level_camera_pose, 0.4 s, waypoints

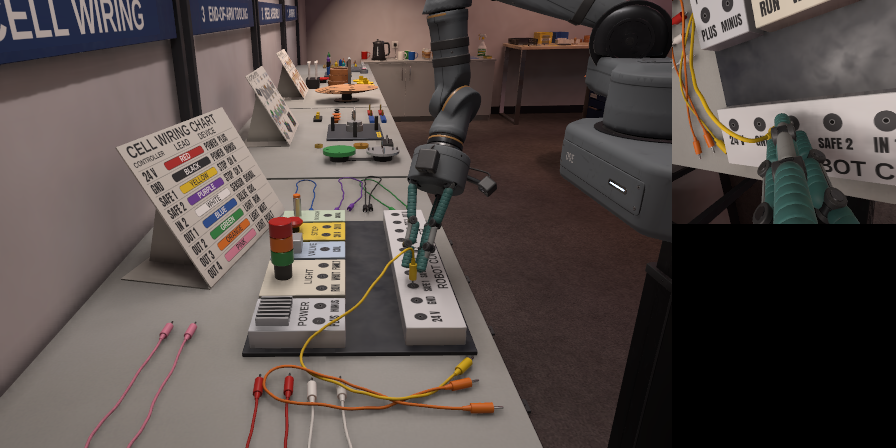R 129 398 805, -28 81 -52, -53 32 79, 16. Base. Camera 475, -1 37 93, 100 2 0
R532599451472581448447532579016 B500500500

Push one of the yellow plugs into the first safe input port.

R532601451472581448447532579008
